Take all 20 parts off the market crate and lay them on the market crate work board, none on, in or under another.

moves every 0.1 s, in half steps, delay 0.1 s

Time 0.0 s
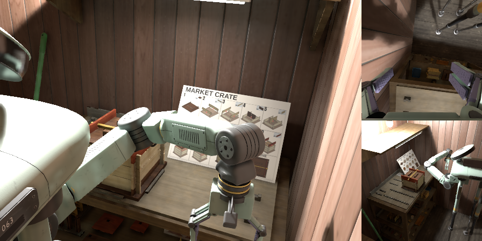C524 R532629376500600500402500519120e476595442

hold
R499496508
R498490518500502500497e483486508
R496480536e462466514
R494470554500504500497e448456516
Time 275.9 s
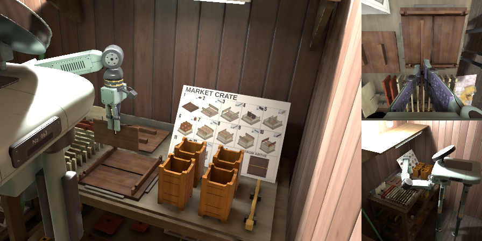C524 R446622505500600499466500406005e362586485

R445500588
R449500587e489508495
R449502587e494482485
R449500591e497480490
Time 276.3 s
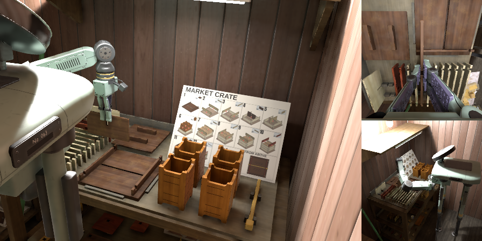C524 R434622523500600499466499406005e358590484

R447498590502498500500e502494500
R449500587
R447500586
R447498586
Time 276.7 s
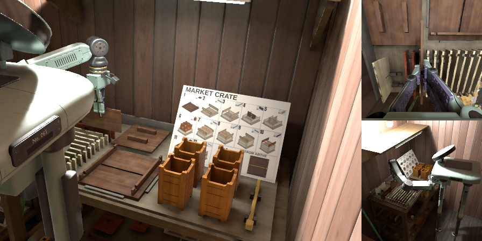C524 R423621541501600499467499406005e358588484

R450500585
R452500585
R456502583
R463504578
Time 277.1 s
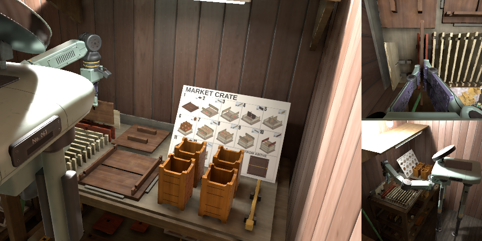C524 R412621559501600499467499406005e362590488

R474508569
R481514562
R488520551
R493528541
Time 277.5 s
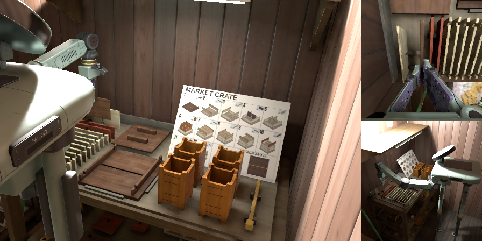C524 R406624573501600499467499406005e370591494

R498532530
R500534518
R501532510
R502530504
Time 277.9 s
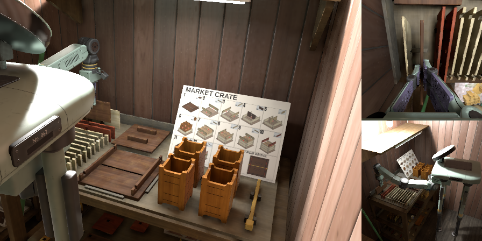C524 R406631578500600500467500406005e374595497

R502524502
R500518500
R500514500
R500510500
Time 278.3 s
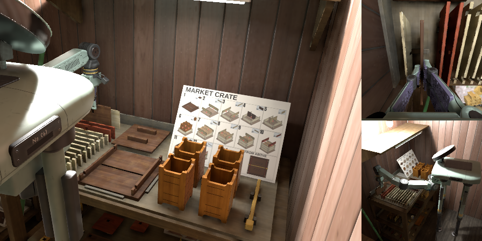C524 R406635578500600500467500406005e373597497

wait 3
R500500500
R500502500
R498506500
R498508500
